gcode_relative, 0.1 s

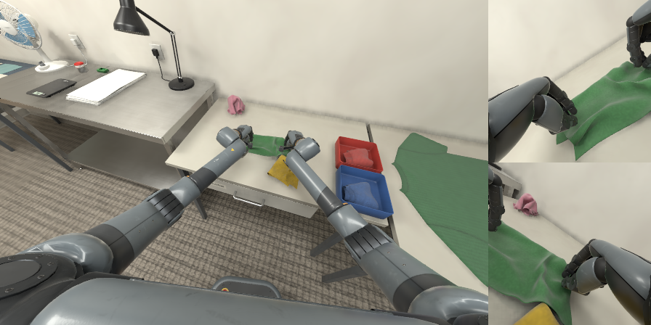R 747 -145 839, 34 13 -93, 94 -3 34, 0, tips 17 38 124, 24 52 125, 6 51 125, -13 40 67. L 761 47 838, 29 -21 -93, -92 21 -34, 0, tips 17 -37 123, 24 -54 125, 6 -53 125, -13 -40 67. Base. Head 6 50. Camera 127 8 1422, 64 7 -77, 10 -99 0

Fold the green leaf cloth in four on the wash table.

T1 G91 G1 X-0.4 Y0.3 Z-0.9
T1 M100 (thumb) 0.0 1.4 -2.0
T1 M100 (index) 0.4 -3.3 -0.9
T1 M100 (middle) 0.0 -2.7 -1.0
T2 G91 G1 X-0.2 Y0.3 Z-1.4
T2 M100 (thumb) 0.0 -2.2 0.0
